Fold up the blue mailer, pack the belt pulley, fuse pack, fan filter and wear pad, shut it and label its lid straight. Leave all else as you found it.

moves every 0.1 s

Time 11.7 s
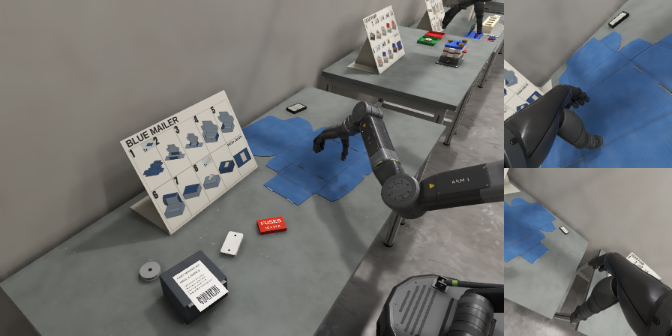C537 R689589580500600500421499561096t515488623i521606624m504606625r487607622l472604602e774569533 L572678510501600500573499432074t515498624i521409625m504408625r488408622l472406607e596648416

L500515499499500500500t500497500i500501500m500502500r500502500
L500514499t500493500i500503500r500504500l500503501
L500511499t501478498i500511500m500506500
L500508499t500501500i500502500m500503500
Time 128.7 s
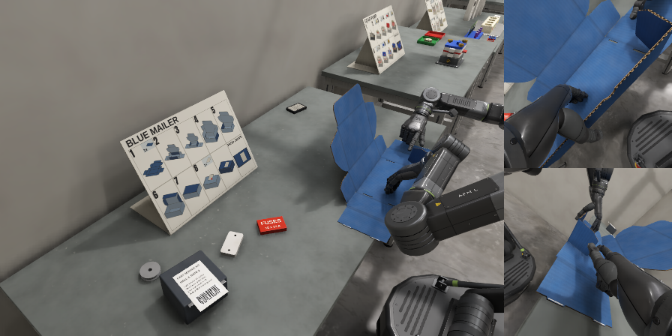C537 R655692538481595475442469425000t555604574i527643597m505540564r490538559l476537554e742655535 L627687464513598486565481426077t519488627i521396625m504396624r487393622l472396602e590648390

R497501528
R497501529 Lt501496500
R496500530
R494500529
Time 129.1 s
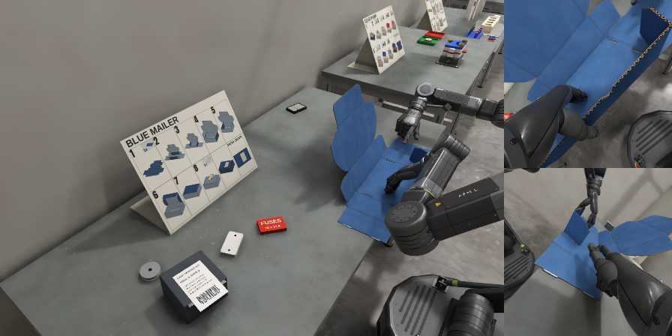C537 R654692549481595475442469425000t555604574i527643597m505540564r490538559l476537554e736653538 L627687464513598486565481426072t519483627i521396625m504396624r487393622l472396602e590648390

R492501527
R489502524
R485502520
R480502518
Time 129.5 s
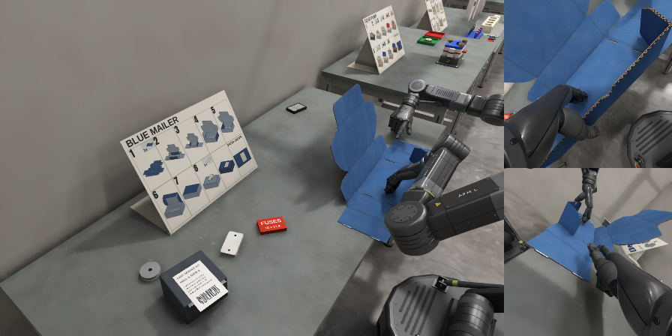C537 R650693559481595475442469425000t555604574i527643597m505540564r490538559l476537554e726651541 L627687464513598486565481426071t519483627i521396625m504397624r487393622l472396602e590648390

R476503517
R475504516
R477505512
R480504504
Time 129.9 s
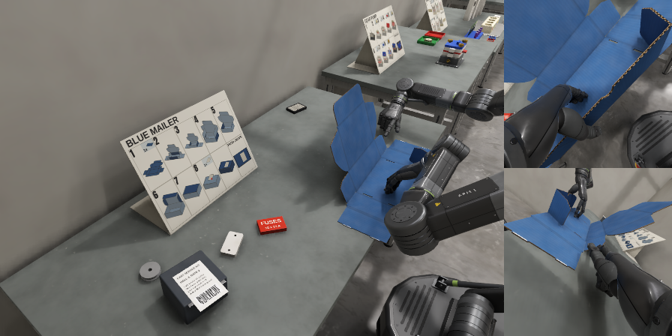C537 R641695566481595475442469425000t556603574i527643597m505540564r490538559l476537554e711646543 L627687464513598486565481426071t519483627i521396625m504397624r487393622l472396602e590648390

R482504493
R483503486
R485502484
R490500487
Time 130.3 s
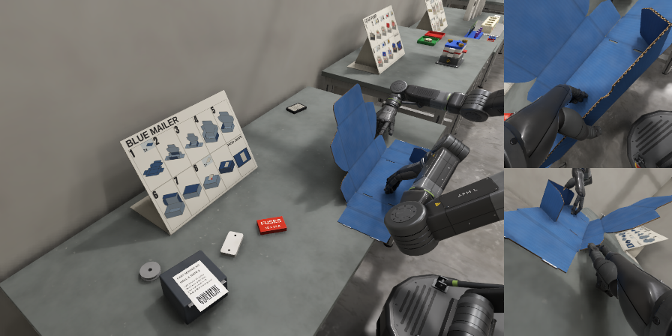C537 R635696562481595476442469425000t555604574i527643597m505540564r490538559l476537554e707647541 L627687464513598486565481426071t519482627i521396625m504397624r487393622l472396602e590648390

R498498489
R504496491
R509495490
R510494489e521505501
